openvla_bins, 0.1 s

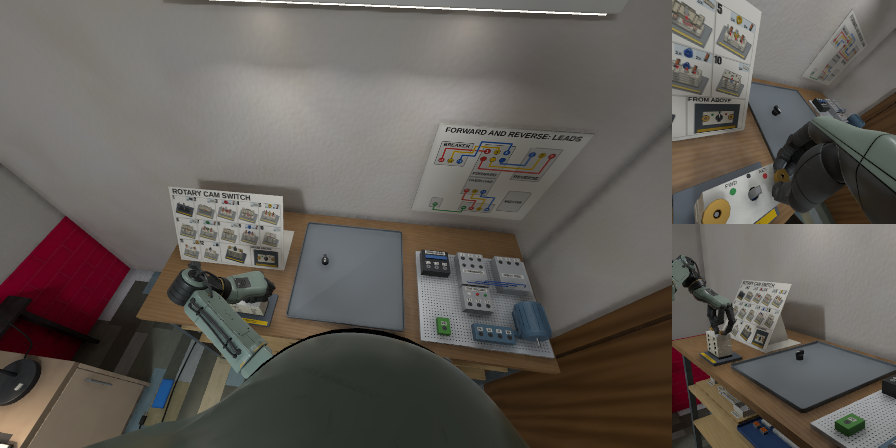R -254 231 885, 0 61 79, 88 -38 29, 16, tips 17 38 149, 31 71 149, 9 75 150, -14 51 67. Base. Camera 952, 0 -61 -79

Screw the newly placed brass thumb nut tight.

128 128 128 128 128 128 44 128 126 128 128 130 128 128 131 128 128 128 128 128 128 128
